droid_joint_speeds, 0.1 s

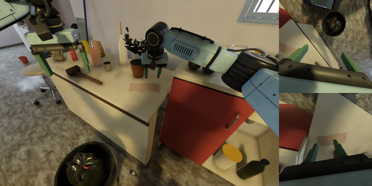R joints 86 28 -75 78 71 -94 55, 586 -181 918, 25 -5 -97, 15 99 -1, 51. L joints 100 28 -75 82 -84 110 -124, 492 152 1033, 0 0 -100, 0 100 0, 110. Torso joints 178. Camera 105 -17 1220, 75 -15 -64, -20 -98 0

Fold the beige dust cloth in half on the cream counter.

[-0.08, -0.28, -0.12, -0.41, -0.34, 0.25, 0.09, 0.54, 0.00, 0.00, 0.00, 0.00, 0.00, 0.00, -0.01, 0.00, 0.000]
